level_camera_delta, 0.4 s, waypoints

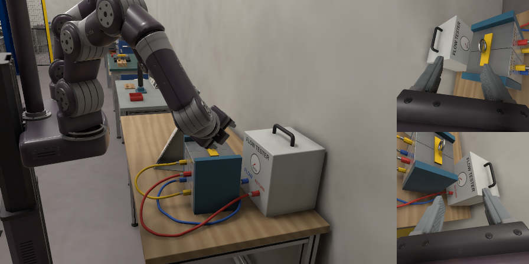R 69 318 794, 35 49 80, 63 -75 19, 66. L -25 320 1140, 73 49 -48, -63 75 -19, 66. Base. Camera 674, 1 37 93, 100 -2 0

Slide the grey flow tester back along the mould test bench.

R498499500500500500500 L498499500 B451511500
